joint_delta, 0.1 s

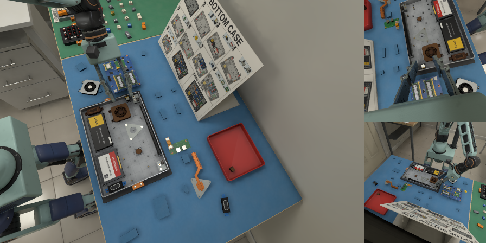R joints -17 29 16 102 -35 74 -37, 448 94 61, -2 -53 -85, -100 5 -1, 49. Torso joints 229. Camera 451 -280 632, 24 30 -92, 89 -45 8

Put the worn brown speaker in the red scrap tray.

R489453513563523496526501
